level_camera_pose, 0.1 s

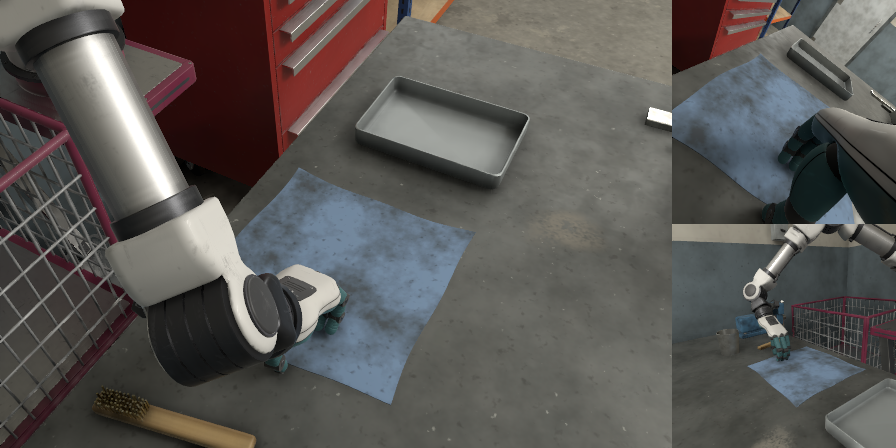R -45 563 332, 0 100 1, 47 -1 88, 47, tips 15 16 125, 21 78 126, 4 78 125, -12 78 122. Camera 578, 0 75 66, 100 0 0
R489641333500600501547499588047t500500500i500500500m500500500r500500500

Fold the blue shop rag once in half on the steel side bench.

R489641333500600500547500588038t500505500i500494500m500495500r500495500
